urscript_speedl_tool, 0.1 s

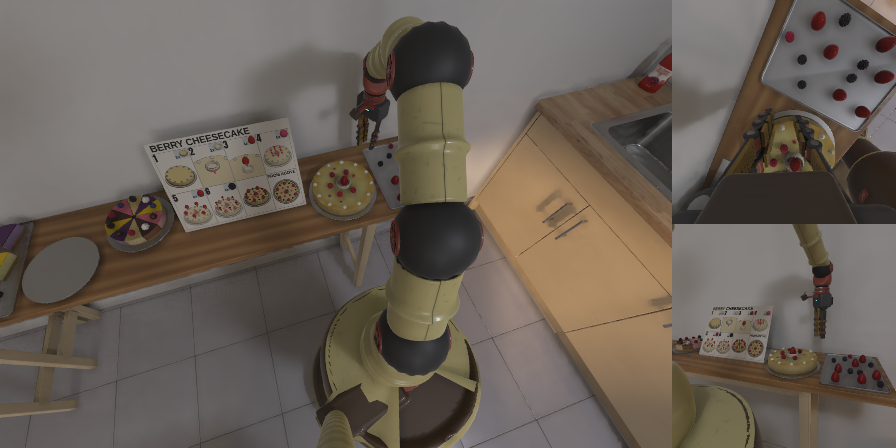R 110 725 739, -1 100 3, 74 3 -68, 31. Base. Camera 865, 0 87 49, 100 0 0

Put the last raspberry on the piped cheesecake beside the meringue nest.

speedl(in_tool([0.209, 0.012, 0.107, 0.06, 0.06, 0.43]), a=5)
rq_move(196)
set_base([0.000, 0.000, 0.00])
